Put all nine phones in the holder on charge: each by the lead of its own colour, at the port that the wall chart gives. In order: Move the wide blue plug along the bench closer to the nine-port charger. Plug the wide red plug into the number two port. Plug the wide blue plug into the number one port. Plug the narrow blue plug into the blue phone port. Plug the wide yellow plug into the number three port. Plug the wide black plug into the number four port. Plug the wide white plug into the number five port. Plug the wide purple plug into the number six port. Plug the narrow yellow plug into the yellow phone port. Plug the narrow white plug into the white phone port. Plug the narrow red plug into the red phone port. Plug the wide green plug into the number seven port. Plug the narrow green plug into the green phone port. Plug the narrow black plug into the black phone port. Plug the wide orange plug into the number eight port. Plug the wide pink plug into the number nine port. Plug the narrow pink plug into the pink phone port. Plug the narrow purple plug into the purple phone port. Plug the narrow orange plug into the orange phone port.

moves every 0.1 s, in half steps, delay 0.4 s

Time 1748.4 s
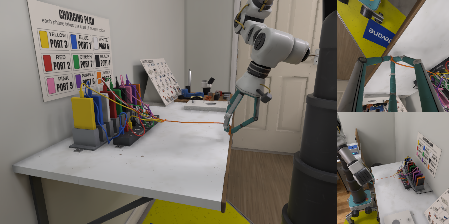C514 R550558423472592528408466521002t500487698i504502699m496503698e583467489

R502500507490458493500t500519493i476486487m524486488
R504500505489454492500i475485486m525485486e544456541
R504498505489452492500t500520492i474484485m526484486e543454540
R502500504489454492500t500521491i472484484m527484485
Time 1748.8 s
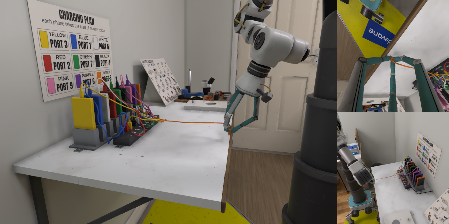C514 R549558423471593524407467514001t500488698i503502698m496503698e584465491

R501500506488454493500t500522491i471483484m529483484
R501500506488454493500t500523491i470482483m530482483
R501500506489454492500t500524490i469481481m531481482e523452530
R502500504489454492500t500525490i468481481m532481481
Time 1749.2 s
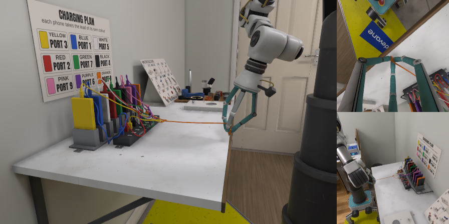C514 R550558423472595511404473490001t500488698i503502698m496503698e592457498

R502502504489454492500t500526489i467480480m533480480
R502502504489452492500t500527488i466479478m534479479
R502504504489452492500t500528488i465479478m536479478
R502504504489454492500t500528487i464478476m537478477e506470512
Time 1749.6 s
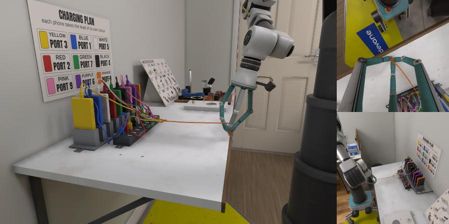C514 R550558423476597495410476463001t500489698i503503698m496503698e595449503

R502504504489454492500t500529487i462477476m538477476
R503504502489454492500t500530487i461477475m539477475
R502504501489452492500i462477475m538477475e484480505
R503504500490454490500t500524490i469481481m532481481
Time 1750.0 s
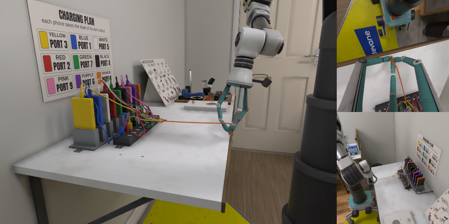C514 R550558423483597484421477443001t500489697i503503698m496503698e596442506

R501504498490454490500e472488501
R503504500492456491500e473492500
R500504500494468495500
R503502500
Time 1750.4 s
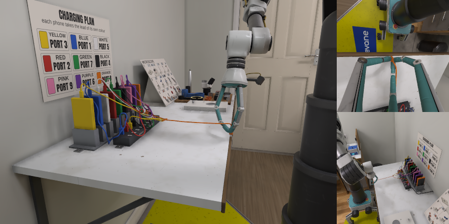C514 R551558422494597475438476425001t500489697i503503698m496503698e595439507

hold
hold
hold
hold
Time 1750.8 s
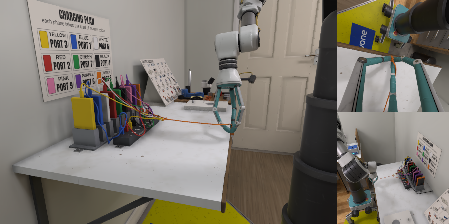C514 R551559422503595470454475415001t500489697i503503698m496503698e592438507

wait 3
R503502500
hold
hold
R484486521502498501500
R466468542
R448454559503498502500
R446452562503498502500
R444452565505498504500
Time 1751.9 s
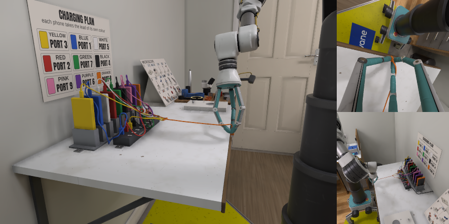C514 R551559422503595470454475415001t500489697i503503698m496503698e592438507

R441452568505498504500
R437450571
R436450572503498502500
R433450573503498502500
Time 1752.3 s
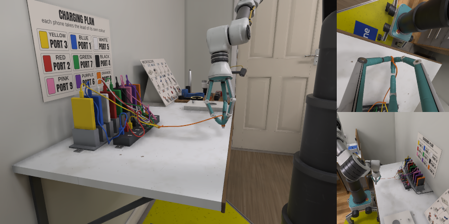C514 R542550433502596472456476414001t500489697i503503698m496503698e593430509

R434452575
R433452573503498502500e483468502
R434452575e477470500
R432452574503498502500e477472500
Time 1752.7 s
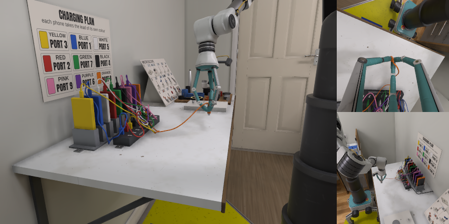C514 R531541446500597474457477413001t500489697i503503698m496503698e594423511

R432454574504500501500e476480499
R430456570504500501500e470484497
R430458567503500502500e464486495
R432462561503498502500e459482494
